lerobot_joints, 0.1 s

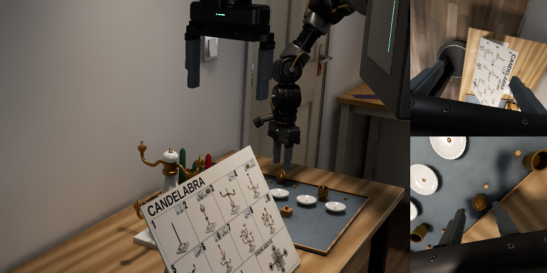R joints 64 79 -122 101 -33 -14 -104, 261 -561 878, 0 0 -100, 49 -87 0, 47. L joints 138 42 -121 126 -73 30 -130, 419 295 1308, 0 0 -100, 87 -50 0, 110. Torso joints 930. Camera 399 1167 1507, 5 -95 -31, -100 -7 3
{"right_j1.pos": 63.6, "right_j2.pos": 79.4, "right_j3.pos": -121.9, "right_j4.pos": 100.6, "right_j5.pos": -33.0, "right_j6.pos": -13.6, "right_j7.pos": -103.9, "right_grip.pos": 42, "left_j1.pos": 138.4, "left_j2.pos": 41.9, "left_j3.pos": -120.9, "left_j4.pos": 126.5, "left_j5.pos": -72.7, "left_j6.pos": 30.1, "left_j7.pos": -130.4, "left_grip.pos": 100, "t1.pos": 929.8}

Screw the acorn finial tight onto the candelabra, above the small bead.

{"right_j1.pos": 62.1, "right_j2.pos": 78.1, "right_j3.pos": -122.3, "right_j4.pos": 98.9, "right_j5.pos": -31.2, "right_j6.pos": -13.2, "right_j7.pos": -104.0, "right_grip.pos": 42, "left_j1.pos": 138.3, "left_j2.pos": 41.8, "left_j3.pos": -120.9, "left_j4.pos": 126.4, "left_j5.pos": -72.7, "left_j6.pos": 30.1, "left_j7.pos": -130.4, "left_grip.pos": 100, "t1.pos": 929.7}
